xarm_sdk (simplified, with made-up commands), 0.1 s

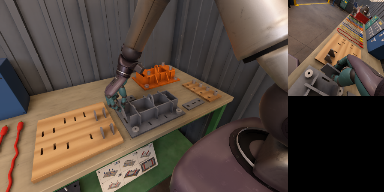R 490 139 75, -11 -14 -98, -1 99 -14, 1, tips 15 38 124, 24 55 126, 6 54 126, -10 42 56, -22 41 51. Base. Camera 60 273 434, 71 -42 -56, -50 -87 1
arm.set_servo_cartesian([490.0, 139.1, 74.9, -171.8, -6.2, 179.7])
arm.set_gripper_position(12)
arm.move_thumb(15.3, 37.7, 124.3)
arm.move_index(24.0, 54.5, 125.5)
arm.move_middle(6.1, 53.7, 125.5)
arm.move_ring(-10.0, 42.5, 56.0)
arm.move_little(-21.8, 41.3, 51.1)
base.move(0.0, 0.0, 0.0)

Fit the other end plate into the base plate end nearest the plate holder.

arm.set_servo_cartesian([489.2, 139.1, 51.1, -171.7, -6.2, 179.8])
arm.set_gripper_position(0)
arm.move_thumb(17.0, 51.0, 119.4)
arm.move_index(22.6, 48.4, 123.3)
arm.move_middle(5.5, 46.1, 121.6)
arm.move_ring(-10.1, 42.8, 55.9)
arm.move_little(-21.4, 41.3, 51.1)
base.move(0.0, -0.1, 0.0)
